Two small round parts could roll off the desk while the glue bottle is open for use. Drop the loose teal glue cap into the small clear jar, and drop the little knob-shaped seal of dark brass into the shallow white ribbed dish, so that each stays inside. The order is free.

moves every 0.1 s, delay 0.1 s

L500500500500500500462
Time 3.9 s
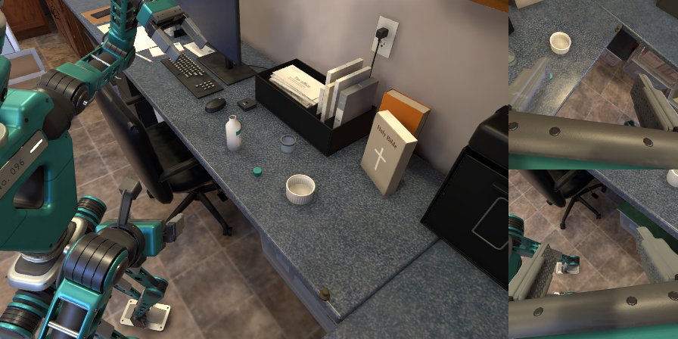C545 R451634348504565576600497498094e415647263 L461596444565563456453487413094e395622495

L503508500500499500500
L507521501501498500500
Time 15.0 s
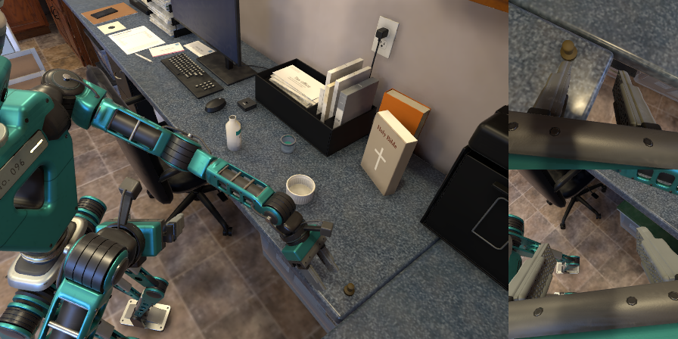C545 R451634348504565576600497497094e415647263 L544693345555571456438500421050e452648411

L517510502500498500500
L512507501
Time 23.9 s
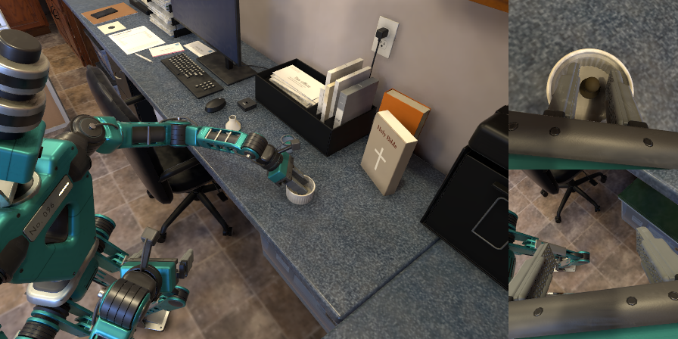C545 R451666348504565576600497497094e415680263 L538699424571569487482500402032e436678467

L496473501
L491467502
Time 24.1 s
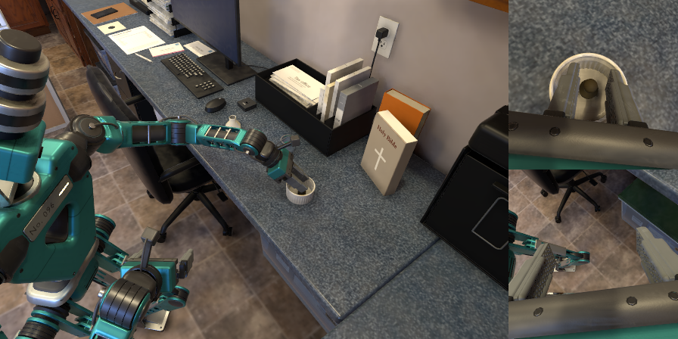C545 R451666348504565576600497498094e415680263 L537694424572568487482500402032e436677467

L487463503
L483462503
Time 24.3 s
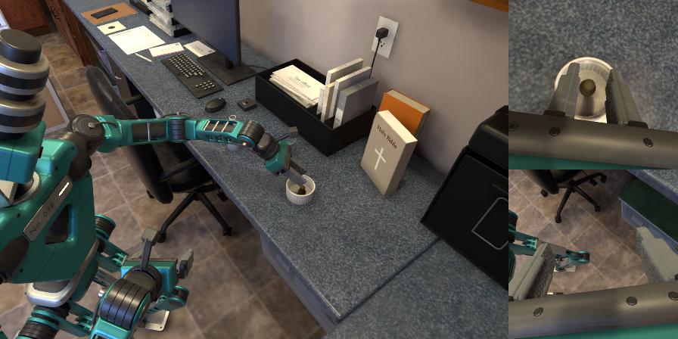C545 R451666348504565576600497498094e415680263 L535686425572568487482500402032e437674468

L481465503
L481470503
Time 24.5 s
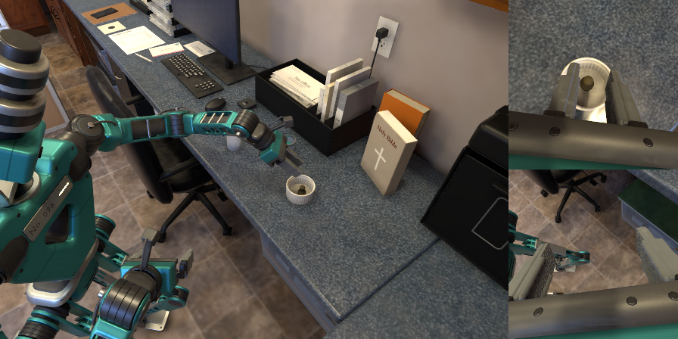C545 R451666348504565576600497498094e415680263 L531678426572568487482500402032e437671470

L484477503
L487484502
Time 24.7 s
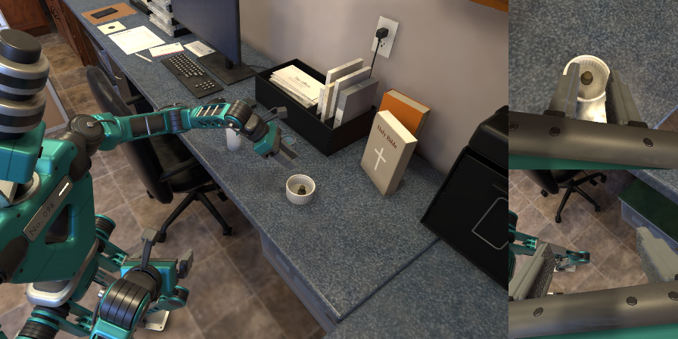C545 R451666348504565576600497498094e415680263 L527671426572568487482500402032e436669473

L492489501
L497495501
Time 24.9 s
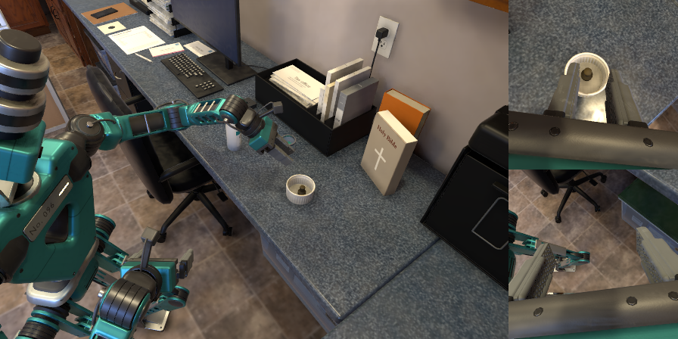C545 R451666348504565576600497498094e415680263 L524668427572568487482500402032e435667474

hold
hold
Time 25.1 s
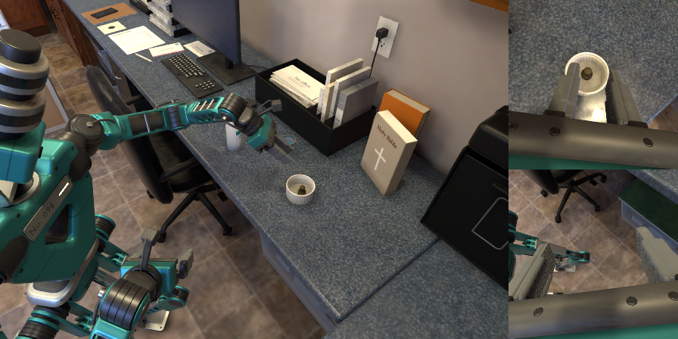C545 R451666348504565576600497498094e415680263 L524667427572569487482500402032e435667474

hold
hold
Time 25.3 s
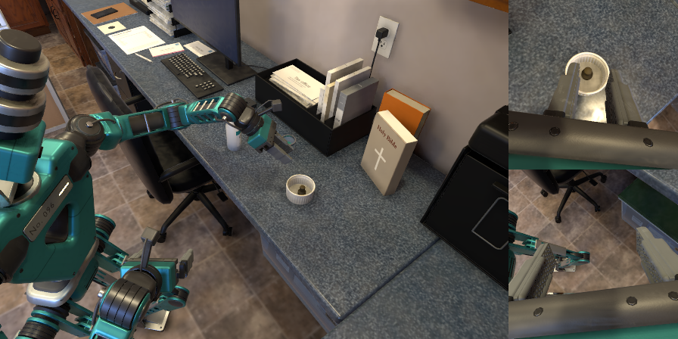C545 R451666348504565576600497498094e415680263 L524667427572569487482500402032e435667474

hold
hold
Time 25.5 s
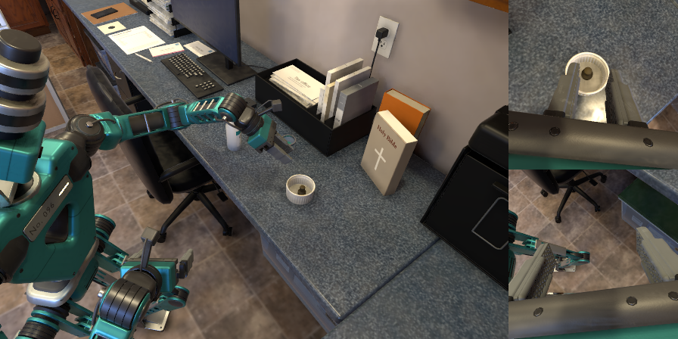C545 R451666348504565576600497498094e415680263 L524667427572569487482500402032e435667474

hold
hold
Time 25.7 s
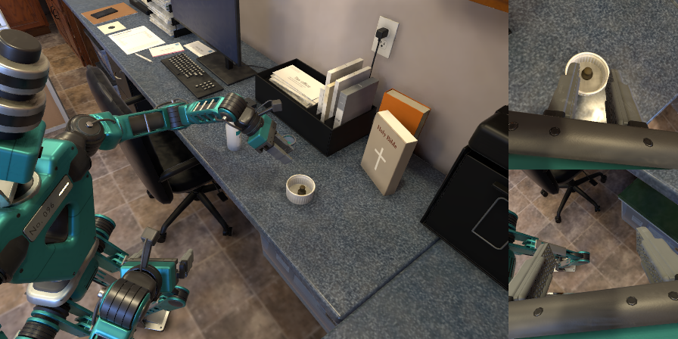C545 R451666348504565576600497498094e415680263 L524667427572569487482500402032e435667474

done
